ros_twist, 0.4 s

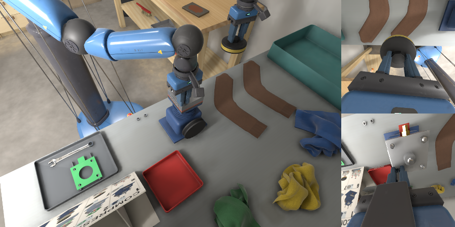R 653 -81 1079, 0 0 -100, 48 88 0, 12. L 689 298 1107, 0 0 -100, -60 -80 0, 36. Base. Camera 827 -452 1589, -29 49 -82, 86 51 0

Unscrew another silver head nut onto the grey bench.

right_twist: {linear: {x: -0.002, y: -0.002, z: 0.000}, angular: {x: 0.01, y: 0.00, z: 1.13}}
right_gripper: {position: 0.000}
left_twist: {linear: {x: 0.000, y: 0.000, z: 0.000}, angular: {x: 0.00, y: 0.00, z: 0.00}}
left_gripper: {position: 0.000}
cmd_vel: {linear: {x: 0.000, y: 0.000}, angular: {z: 0.000}}
